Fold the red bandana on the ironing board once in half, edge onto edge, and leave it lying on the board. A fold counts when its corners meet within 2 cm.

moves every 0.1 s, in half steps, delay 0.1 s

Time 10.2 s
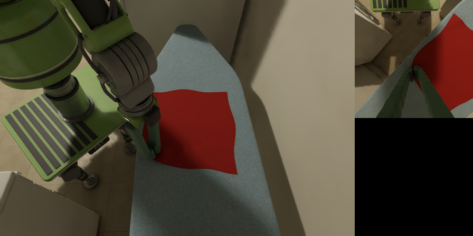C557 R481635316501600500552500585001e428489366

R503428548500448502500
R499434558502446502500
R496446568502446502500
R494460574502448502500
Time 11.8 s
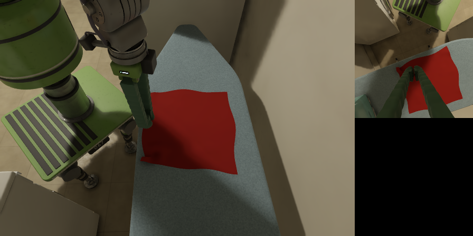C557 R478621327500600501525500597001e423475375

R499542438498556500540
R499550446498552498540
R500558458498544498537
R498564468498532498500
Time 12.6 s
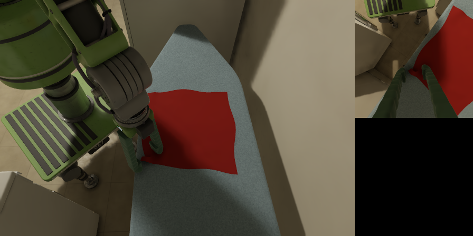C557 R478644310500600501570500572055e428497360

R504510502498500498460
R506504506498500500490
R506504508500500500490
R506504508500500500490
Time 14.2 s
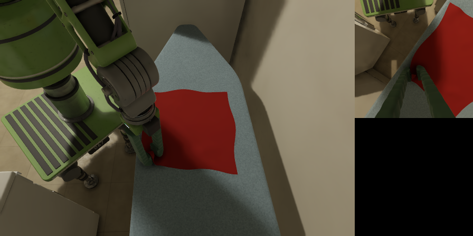C557 R481645313500600500570500571018e430497362

R498504500500498502491
R498504500500498502492
R498504500498500500495
hold
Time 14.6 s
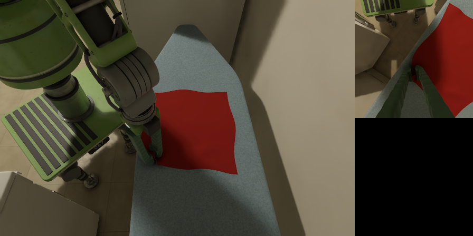C557 R481645313500600500570500572008e430497362

hold
hold
hold
R498486506500498502500
R501464512500492502490
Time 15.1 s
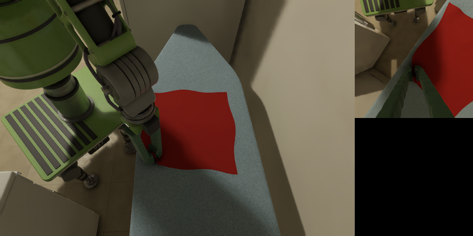C557 R481645313501600500570500571005e430497362

R503444522500476500500
R504438530502460500500
R504438534502452502500
R502440538502452502500
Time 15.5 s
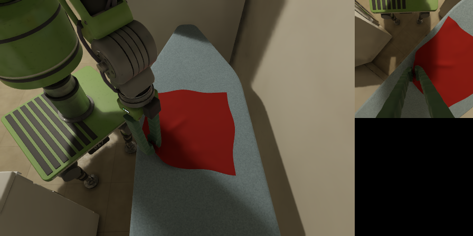C557 R481633318501600499553500585004e427485368

R500444546500452502500
R497450552500450502500
R495462558502450502500
R493472562502452502500
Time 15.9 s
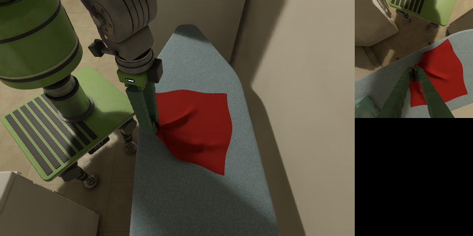C557 R481622327500600499522501597002e425477375

R490488567502452502500
R487500565502456500500
R492504540502472500500
hold
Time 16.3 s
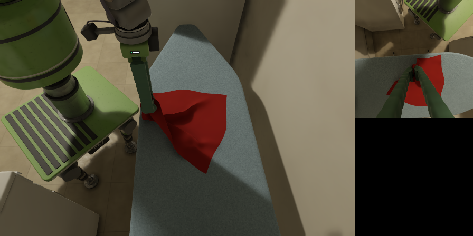C557 R479619342501600499484501599002e423469383

hold
hold
hold
hold
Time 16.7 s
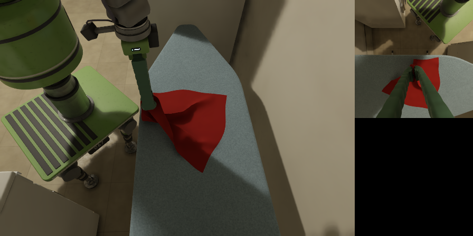C557 R479619343500600500483500598002e423469383

R495518526500478500500
R489538553500458500500
R487552557498456500500
R489558547500462500500
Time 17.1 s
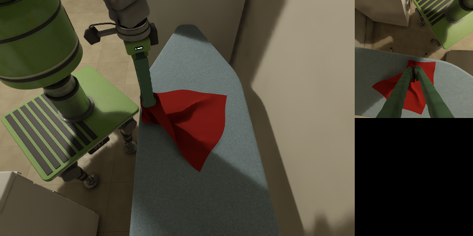C557 R478625350500600500464500593002e424469385

R490564535502478500500
R492564528
R493552520
R495538512
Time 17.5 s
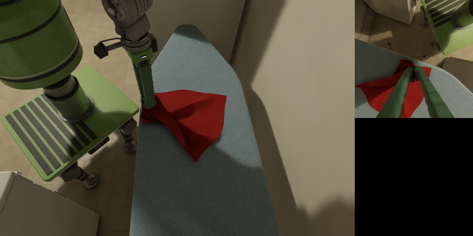C557 R475639358500600500451500587002e431476385

R496520504
hold
hold
hold
R498500502500500500540
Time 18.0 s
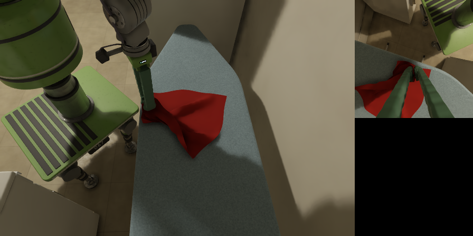C557 R475642358500600500452500587002e432477384

R496500506
R496500506
R496500506
R496500506
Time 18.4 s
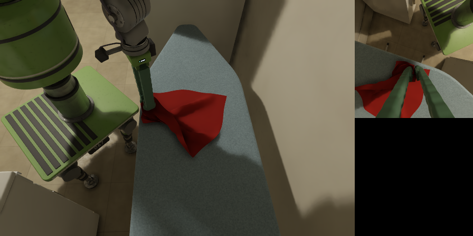C557 R474642359500600500452500587009e432476385

R496500506
R498500504
R500496502500500500527
R502470498500504500500
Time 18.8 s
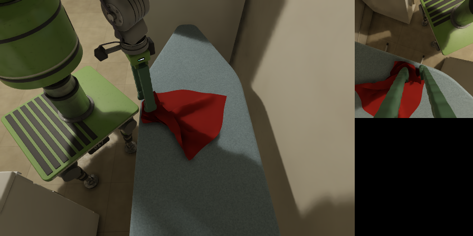C557 R474642360500600500452500587041e432476385

R504442494500512500500
R507428488500522500500
R515430477500530502500
R526442463500532502500
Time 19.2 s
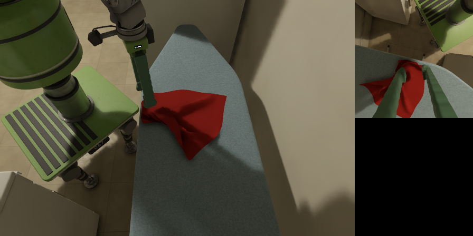C557 R476628357500600500465501594055e426468388

R533456450502532500500
R539474442502534500500
R543488438500534500500
R543500440498532500500
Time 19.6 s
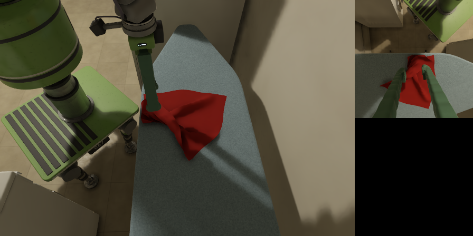C557 R484621345500600501490499600055e426471384

R535504448498528500500
R520504469500516500500
R507500488
R502498498498500498500
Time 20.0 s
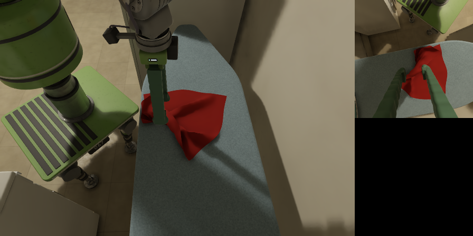C557 R489622338499600501503499600055e429477380

hold
hold
R527502481
R554504463
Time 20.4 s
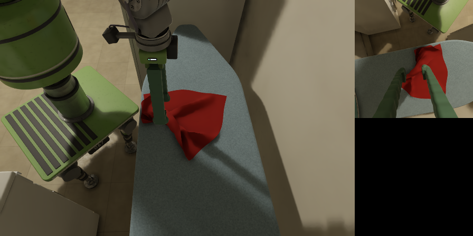C557 R489621337500600500503500600055e429476380

R570510452500498500500
R575510448
R577506446
R575506446
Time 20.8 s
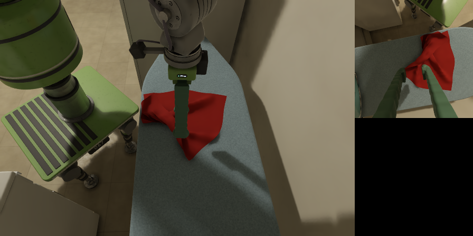C557 R507623325499600501502499600055e438494374

R568508452498498498500
R556506461
R533504476
R512502491
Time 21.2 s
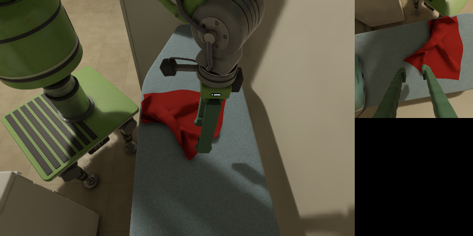C557 R518624317499600500502500600055e444512370

R502498498
hold
R498504498500500500496
R476520493500504500500
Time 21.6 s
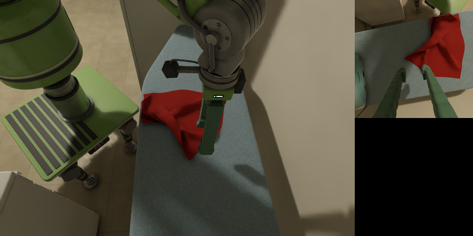C557 R518624317500600500502500600055e444512370

R455538486500510500500
R457556486500512498500
R472570492500510500500
R486568495500506502500
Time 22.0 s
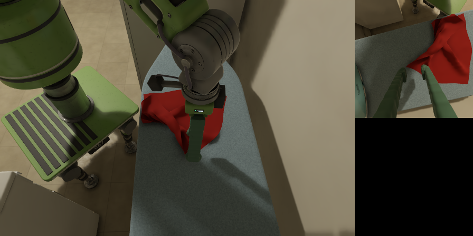C557 R511634315500600500508500600051e441509368

R492556496500504500500
R496540498
R498526502500500500460
R502512504500500500460
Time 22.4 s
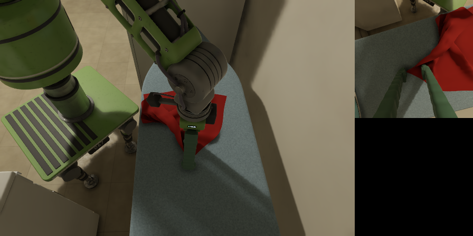C557 R509645314500600500511500599051e442516366

R502504508498500500460
R501504512
R503504510500500500490
R500504508500500500490
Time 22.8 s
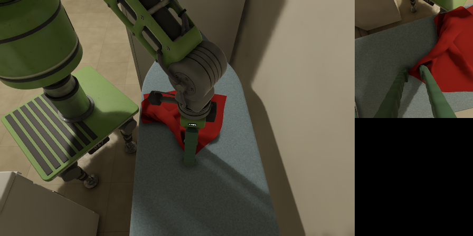C557 R510645316500600500511499599030e442515367

R500504506498500500490
R500504508498500500490
R500504508500500500494
R498504506500500502494
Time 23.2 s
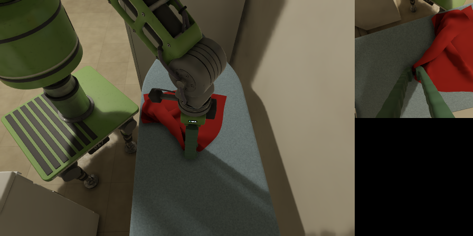C557 R510645318501600500510500599008e442514368

hold
R500504502
hold
hold
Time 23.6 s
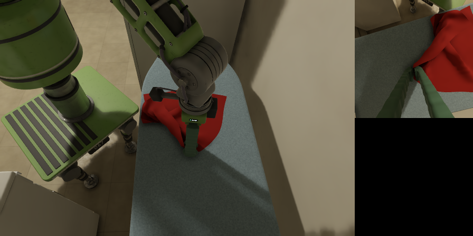C557 R510645318500600500511500599002e443514368

R498484506
R497464512
R499444520
R502436528500504500500
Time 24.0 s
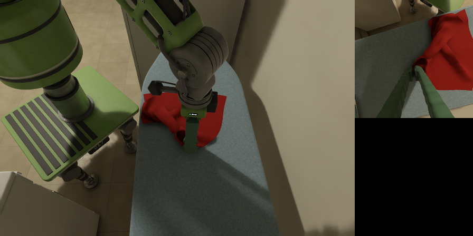C557 R509638321500600500511500599002e442507370

R510438536500522500500
R514446543502542500500
R523456551502552502500
R529466557502558502500
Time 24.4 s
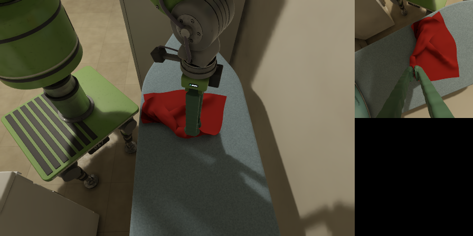C557 R512627328501600500532500595002e441498374

R533480558500560502500
R535490560500560500500
R537502560502562500500
R535508556502558500500
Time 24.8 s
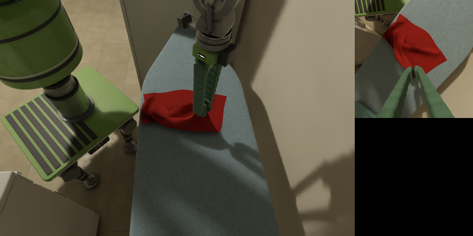C557 R519623341500600499570501571002e444496382

R522508535500534500500
R507502512500512498500
hold
hold
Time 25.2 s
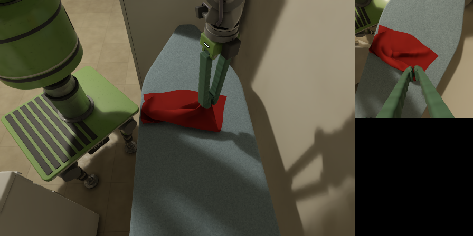C557 R523624347500600500584500554002e446497386

hold
hold
hold
hold
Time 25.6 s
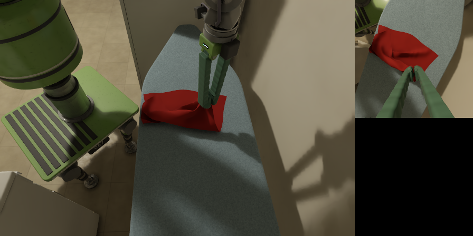C557 R523624347500600500584500554002e446496386

hold
hold
hold
hold
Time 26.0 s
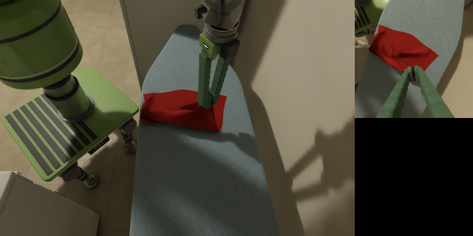C557 R523624347500600500584500554002e446497386

hold
hold
hold
hold
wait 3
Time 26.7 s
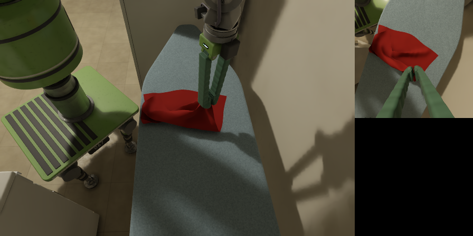C557 R523624347500600500584500554002e446496386

R526498505500496500500
R549496511500492500500
R549514523500490502500
R538532534500490500500
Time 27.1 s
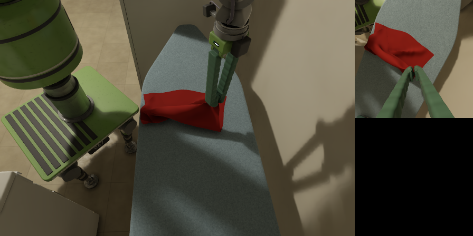C557 R531625350499600500581500558002e450504387

R524544541500490500500
R516548541500492498500
R510552538
R506550534500498498500
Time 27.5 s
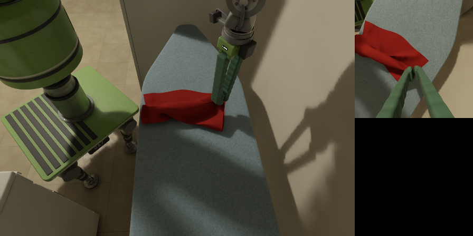C557 R535635358500600500578500563002e454510391

R504542528
R505530520
R505514510
hold
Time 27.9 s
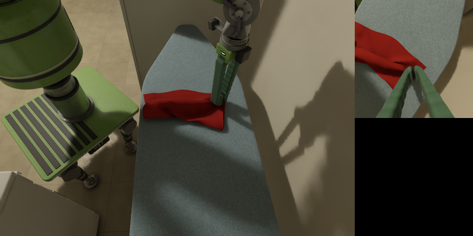C557 R536642363500600500577500563002e456513393

R500500500
hold
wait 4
R502500502500500500540
R504500504
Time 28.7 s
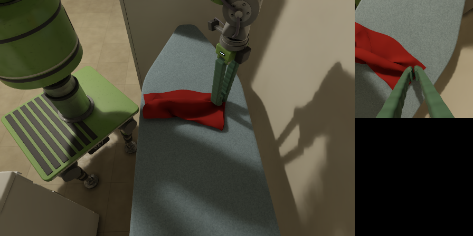C557 R536642363500600500577500563002e456513393

R506502504
R504502504
R502500504
R502494502500498500540
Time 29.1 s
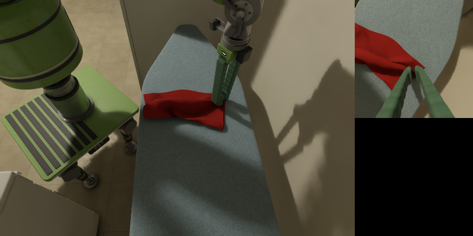C557 R537642364500600500577500563014e456514393

R502468500500490500540
R502440500500482500532
R502424500500472500500
R504426502500466500500
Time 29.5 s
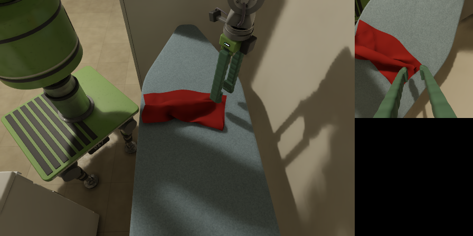C557 R537631364500600500568500573050e455507394

R516436503500466502500
R524448507500468502500
R518472505500480502500
hold
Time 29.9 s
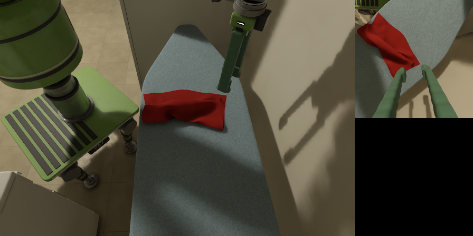C557 R541620365500600500552500586055e454506395

hold
hold
R462502498500500500460
R424502496500500500460
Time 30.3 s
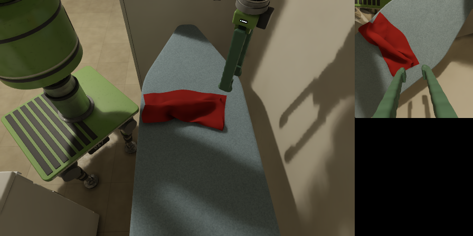C557 R538621365499600500551501586055e453503395

R404496495500500498460
R402500497
R400506497502500504460
R400510497502500504460
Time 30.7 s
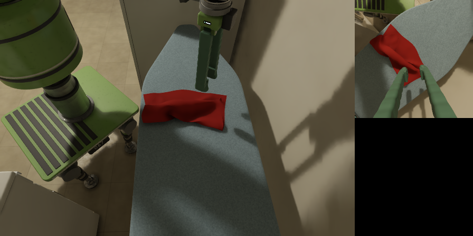C557 R517621364501600500551500586031e442483394

R400512495
R402516497
R408524497
R416532497
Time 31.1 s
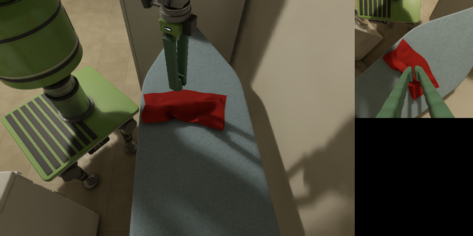C557 R498624363501600500551499586000e435475393

R436538497
R456540498
R478526499
hold
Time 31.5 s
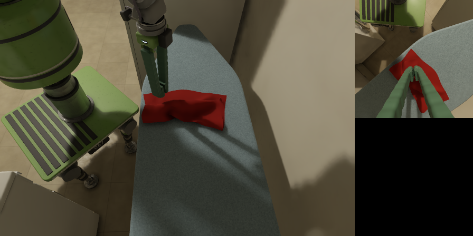C557 R485632363501600500551499586000e432473391

hold
hold
R504526498
R506548494
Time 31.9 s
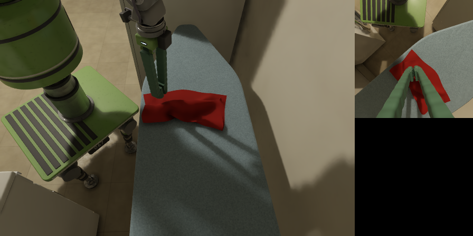C557 R485634362500600500551500586000e433475390

R508552492
R509542489
R504530494
R502522498498498500500
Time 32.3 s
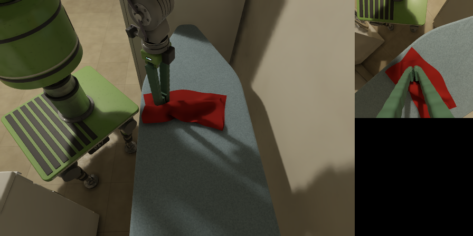C557 R487644361500600501551500586000e438482387

R500510502498488498500
R494504506500478498500
R490500507500474500500
R492500508500474500500
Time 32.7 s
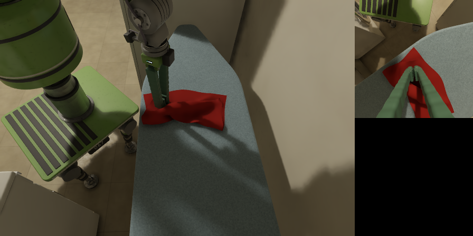C557 R486645362500600500539500592000e438482387

R492500508500474500500
R492500508500476500500
R496500504500484500500
hold
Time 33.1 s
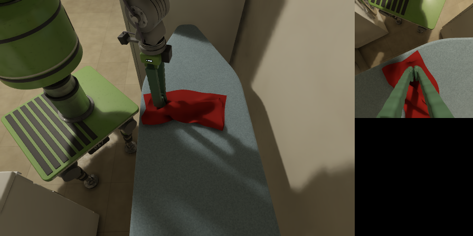C557 R485645363500600500523500597000e438481388

hold
R494502504500486500500
R489502511500470500500
R485500513500462502500
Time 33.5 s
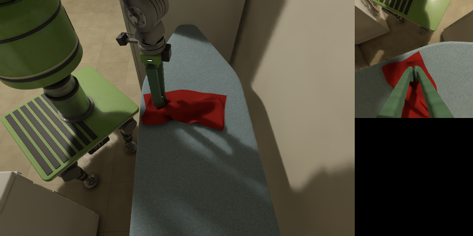C557 R483645364500600500511500599000e437481388

R485500511500462502500
R487500511500464500500
R487500511500466500500
R492500506500478500500
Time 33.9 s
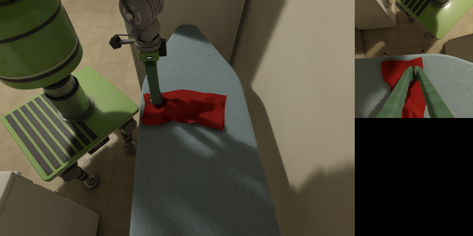C557 R480645367500600500484500599000e437479389

R498502502
hold
R500500500
hold
R502496500
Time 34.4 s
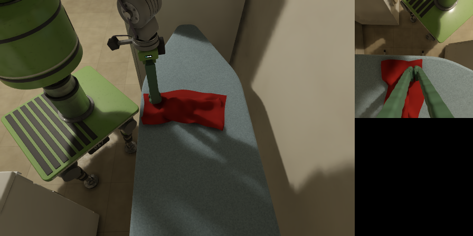C557 R480645367500600500480500598000e436479389

R506470502500502500500
R514442505500508500540
R529430510500518500540
R545434514500530500540
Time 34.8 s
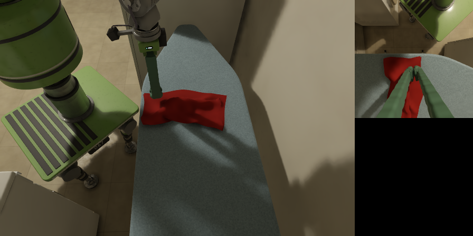C557 R483634368501600499487501599000e433473393

R561446517502534502540
R569460522502536502540
R575472524500536500540
R578482526500534500540
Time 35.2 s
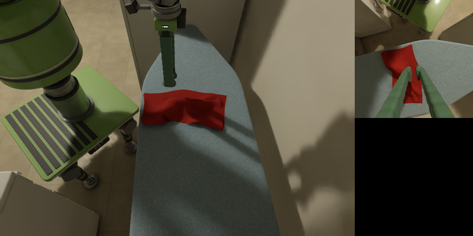C557 R498625372500600500514501599022e436473398

R573492522502530500540
R563500519502526498539
R535502510500516498500
R510500503
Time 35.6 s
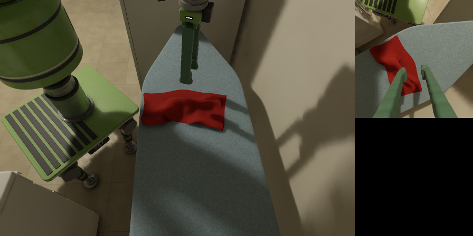C557 R510624376499600500532500595053e441478400

hold
hold
R526508499500490498460
R552516497500478498460
